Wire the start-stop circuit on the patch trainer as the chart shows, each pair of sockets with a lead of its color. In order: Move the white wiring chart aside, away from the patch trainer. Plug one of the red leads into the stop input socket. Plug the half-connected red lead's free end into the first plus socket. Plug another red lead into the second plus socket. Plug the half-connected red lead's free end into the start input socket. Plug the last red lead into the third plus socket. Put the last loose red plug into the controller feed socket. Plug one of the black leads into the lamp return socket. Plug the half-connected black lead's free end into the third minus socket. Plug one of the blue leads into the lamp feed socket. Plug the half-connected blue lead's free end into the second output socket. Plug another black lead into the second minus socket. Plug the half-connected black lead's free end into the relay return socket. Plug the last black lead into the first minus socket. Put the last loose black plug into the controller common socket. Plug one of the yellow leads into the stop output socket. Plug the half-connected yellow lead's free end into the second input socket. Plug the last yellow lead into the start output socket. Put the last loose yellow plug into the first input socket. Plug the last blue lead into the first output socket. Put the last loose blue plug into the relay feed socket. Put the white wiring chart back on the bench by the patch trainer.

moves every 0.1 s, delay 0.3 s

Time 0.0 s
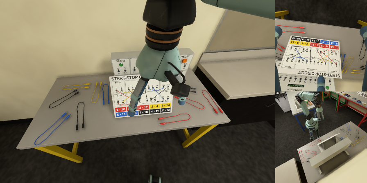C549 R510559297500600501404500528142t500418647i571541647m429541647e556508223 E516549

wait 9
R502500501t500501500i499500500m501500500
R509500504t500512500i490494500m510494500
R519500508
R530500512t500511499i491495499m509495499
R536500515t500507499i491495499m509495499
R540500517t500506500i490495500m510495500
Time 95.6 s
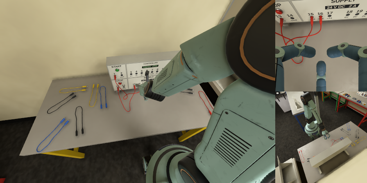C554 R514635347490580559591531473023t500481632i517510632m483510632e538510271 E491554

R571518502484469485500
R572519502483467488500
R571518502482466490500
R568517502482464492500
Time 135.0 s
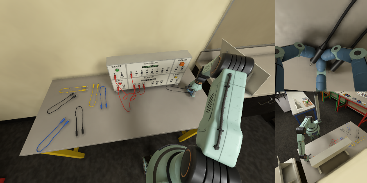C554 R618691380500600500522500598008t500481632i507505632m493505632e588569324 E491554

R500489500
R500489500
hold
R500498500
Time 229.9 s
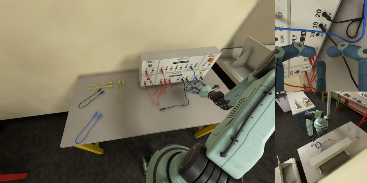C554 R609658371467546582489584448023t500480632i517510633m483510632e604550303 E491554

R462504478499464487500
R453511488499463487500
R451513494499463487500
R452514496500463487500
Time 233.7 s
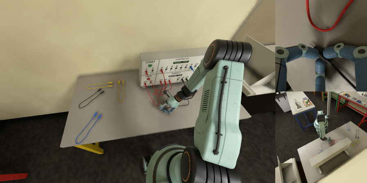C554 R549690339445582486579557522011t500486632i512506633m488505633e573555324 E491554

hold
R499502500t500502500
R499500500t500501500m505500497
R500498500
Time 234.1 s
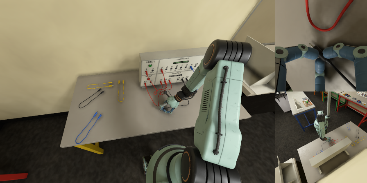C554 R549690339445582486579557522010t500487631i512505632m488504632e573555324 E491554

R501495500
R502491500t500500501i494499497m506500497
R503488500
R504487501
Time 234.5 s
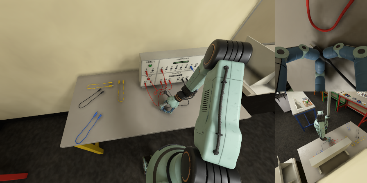C554 R549689339445582486579557522010t500488631i512505632m488505632e573555323 E491554

R503487501
R502491501
R501497500
R500500500499499500500
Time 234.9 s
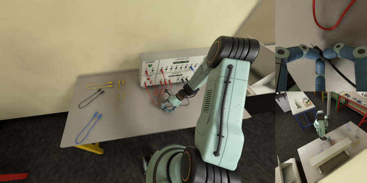C554 R551684339445582486579557522010t500488631i512505632m488505632e573551321 E491554

hold
R500500500500500500500m506499496
Ri494500496
hold
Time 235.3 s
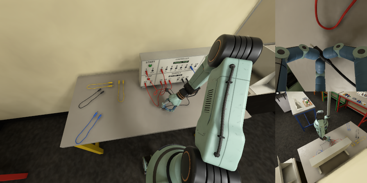C554 R551682339445582485579557522010t500488631i512505632m488505632e573550320 E491554

hold
hold
R501487500500503500500
R506474501500507501500i492499496m508498495
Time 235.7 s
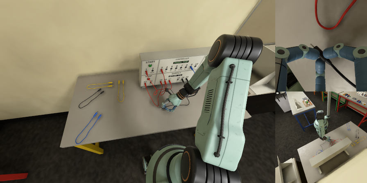C554 R551682339445582485579557522010t500488631i512506632m488505632e573550320 E491554

R520465504499512502500t500501500
R535463507499515502500
R548466511499519503500i492498495
R557470513499523504500
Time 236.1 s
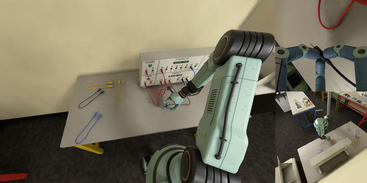C554 R553675340443581489580558516010t500488631i512506632m488505632e574545317 E491554

R561474514499526504500
R561476514499527504500i492499495
R560476514498528505500
R561476514498529505500
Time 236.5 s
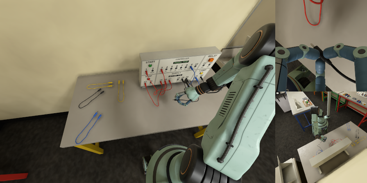C554 R575661345439579507578562490010t500488632i512506632m488505632e584537306 E491554

R560477514499529504500
R560476514499530504500i491499495
R559476514499529504500
R560476515499529504500
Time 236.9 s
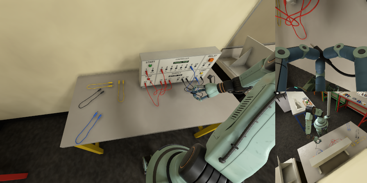C554 R601650352441575531562566458010t500488632i512506632m488505632e595536297 E491554

R558478517499527503500
R556480522499526503500
R550485534499524503500
R540492545499521503500t500499500
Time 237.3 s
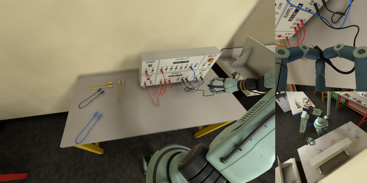C554 R628639359455572553534568435010t500488632i512506632m488505632e602536290 E491554

R523502554500518502500m509499494
R506510555500513501500
R496513550500508500500t500500501
R493513543
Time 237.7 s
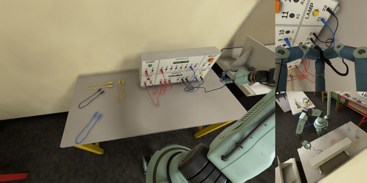C554 R648634375471571564507568427010t500488631i512507632m487505632e607541291 E491554

R493511535501502499500i492497495
R494508527
R496505515
hold
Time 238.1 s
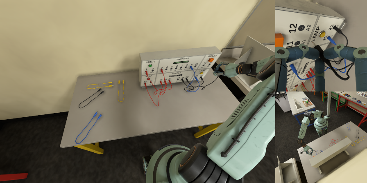C554 R648639395477571566499568426010t500488632i512507632m487504632e606550301 E491554

Rm510500495
R499500501
hold
R500499505499496500500m510501494
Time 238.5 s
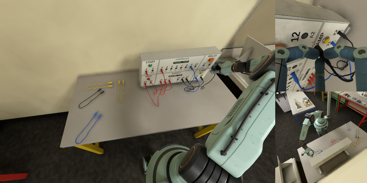C554 R647640400478571567499568427010t500488632i512507632m487504632e606555305 E491554

R500498508497492500500
R500499509497491499500i492496495
R499499508497492499500
R499500506498495500500
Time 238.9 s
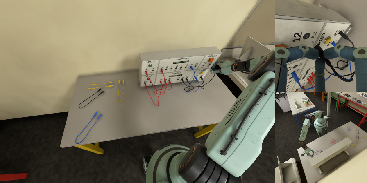C554 R647640402475572565502568426010t500488632i512507633m488505632e606556306 E491554

R499500505i492496494
R499500504
R499500504
R499501505m509500495
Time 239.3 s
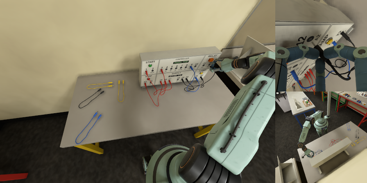C554 R646640405469574560509565424010t500488632i512507633m488505632e608563309 E491554

R499501505501500500500
R499500504507502501500
R499499504513505502500i491497494
R499499503516506502500
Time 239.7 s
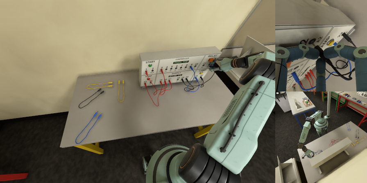C554 R646640406469574560509565424010t500488632i513506633m488506632e608565310 E491554

R499499503517506502500t500502498i493496496m505496497
R500499503517506502500t500502497i493496496
R500499503516506502500t500502498
R500500502510504502500
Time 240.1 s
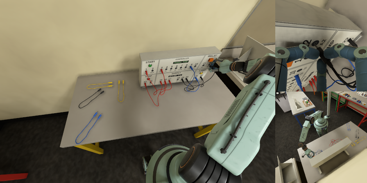C554 R646640407472561574503578437010t500488632i512507632m489508632e608561308 E491554

R500500502
hold
hold
hold
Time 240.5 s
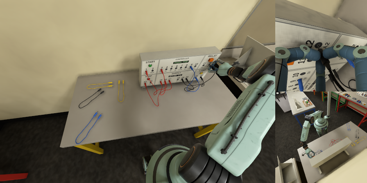C554 R646639408476547585497587451008t500490630i512505632m488506632e609560306 E491554

hold
R500499500
R501499497
R501500495
R501500494
R501500496
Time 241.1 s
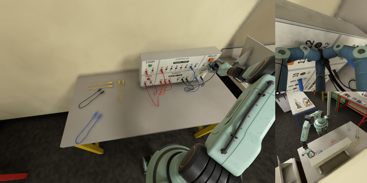C554 R646639407476546585497587452008t500490630i512505632m488505632e609560306 E491554

R500500498
hold
hold
hold
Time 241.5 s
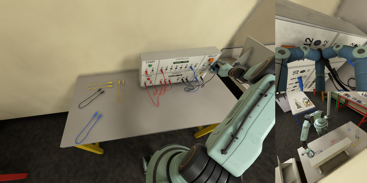C554 R647639405476546585497588452008t500490630i512504632m488505632e609559305 E491554

hold
R500502503497504501500
R500503505494508502500
R499502505495506501500
R499500503
R500500504
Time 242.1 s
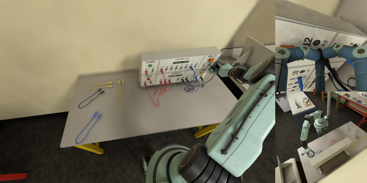C554 R646639406477547585495587451008t500490630i512504632m488505632e608558305 E491554

R500500505
R499500504
R499499503
hold
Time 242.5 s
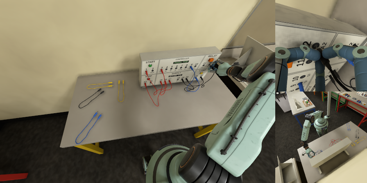C554 R646640408481551584492585447008t500490630i512504632m488505632e607557306 E491554

hold
hold
hold
R499500503t500503498i489496493m511496493
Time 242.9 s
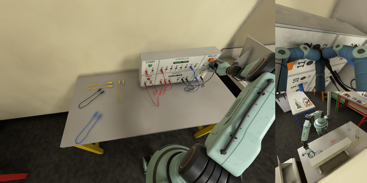C554 R646640408482551584492584447008t500490630i512504632m488505632e607558307 E491554

R499500504t500508495i484493488m516493488
R499500506t500509494i483492486m518492486
R499500508t500506496i486494490m514493490
R499500505t500502499i495497497m505497497
R499500500t500497502i501500500m499500500
R500500499t500495502i503501500m497501500
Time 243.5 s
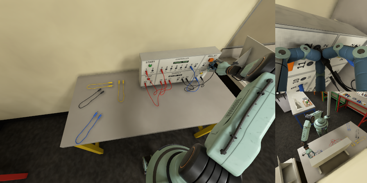C554 R646640409482551584492585447007t500491629i512505632m488505632e606558307 E491554

R500501497t500495501
R501501490
R503501483t500503503i495500501m505499501
R502502486t500502503i495500501m505499501
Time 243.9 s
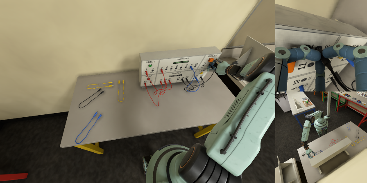C554 R646640410482551584492585447010t500490630i513505632m487506632e606558307 E491554

R500504493t500503502m505499500
Rt500502500i495498500m505498500
R500502500t500500499i495497500m503499500
R500501501t500501499i499499499m501500499
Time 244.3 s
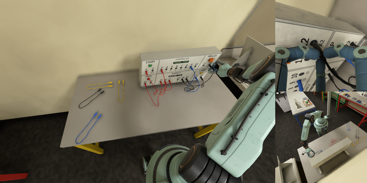C554 R647640405482551584492585447008t500489632i511506633m488506633e607556305 E491554

R500500503t500506496i494497495m506497495
R500499506m507497495
R499498509t500506497i493496495m508496495
R499498510t500504499i495497497m506496497
